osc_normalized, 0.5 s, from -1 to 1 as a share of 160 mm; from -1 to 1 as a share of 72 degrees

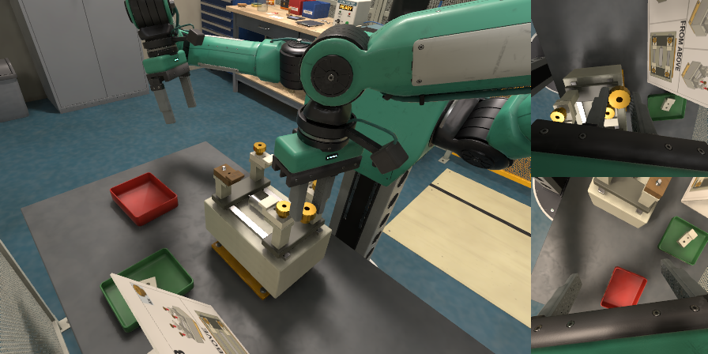R 435 -298 317, -6 29 -96, 82 55 12, 110. L 482 112 329, 0 0 -100, 95 -31 0, 29. Base. Camera 772 279 631, -59 -52 -61, -70 71 7

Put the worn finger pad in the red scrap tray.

[0.065, 0.626, 0.030, -0.113, 0.066, -0.261, -1.00, 0.001, 0.002, -0.001, 0.000, 0.000, 0.000, 1.00, 0.000, 0.000, 0.000]
